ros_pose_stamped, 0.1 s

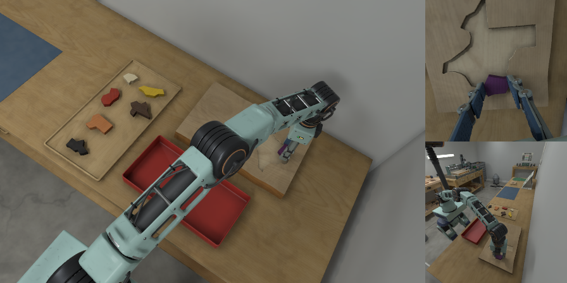R 686 -189 54, 0 1 -100, 97 23 0, 47. Base. Camera 54 -160 1015, 46 16 -87, 53 -84 12
pose: {position: {x: 0.6859, y: -0.1887, z: 0.0543}, orientation: {x: -0.621, y: -0.784, z: -0.003, w: 0.001}}
gripper: {position: 0.0470}
base: {forward: 0.0000, left: 0.0000, turn_left: 0.000}

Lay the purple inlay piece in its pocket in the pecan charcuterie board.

pose: {position: {x: 0.6859, y: -0.1887, z: 0.0533}, orientation: {x: -0.621, y: -0.784, z: -0.002, w: 0.002}}
gripper: {position: 0.0620}
base: {forward: -0.0001, left: 0.0000, turn_left: 0.000}
